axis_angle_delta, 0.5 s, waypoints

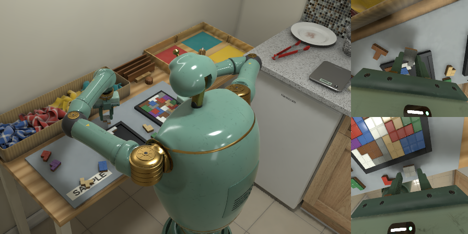R 350 -271 47, -1 0 -100, -9 -100 0, 40. L 559 29 70, 0 0 -100, -52 -85 0, 31. Base. Camera -439 812 1215, 46 -59 -67, -73 -67 9

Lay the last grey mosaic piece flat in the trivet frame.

right position: 0.0 0.0 0.0
left position: -1.9 -1.1 0.0; rotation: 0.00 0.00 -1.00 21.1; gripper: 2.8
base: 0.0 0.0 0.0
